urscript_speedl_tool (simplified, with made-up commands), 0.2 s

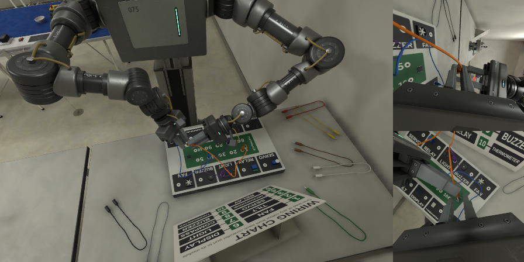R -88 650 400, 38 91 -18, -44 0 -90, 22. L -57 643 389, -87 37 -33, -42 -90 10, 11. Base. Camera 831, -5 82 57, 100 6 0

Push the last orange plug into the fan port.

right: speedl(in_tool([-0.010, 0.004, -0.039, 0.00, 0.00, 0.00]), a=5)
right: rq_move(204)
left: speedl(in_tool([0.000, 0.000, 0.000, 0.00, 0.00, 0.00]), a=5)
left: rq_move(255)
set_base([0.000, 0.000, 0.00])
